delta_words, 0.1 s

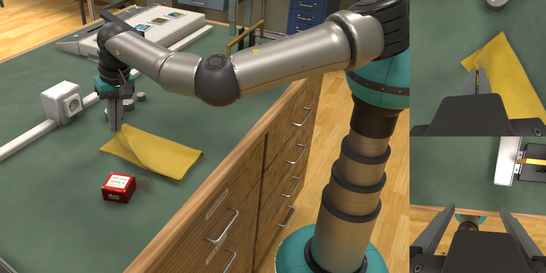R 94 378 1059, 0 100 0, 51 0 86, 80. L -219 535 811, -14 99 9, 85 7 53, 3. Camera 602, 0 57 82, 100 0 0

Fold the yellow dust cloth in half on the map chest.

R right 0 L left 20 down 17 near 17 tipaway 1 ccw 3 tipleft 1 open 2
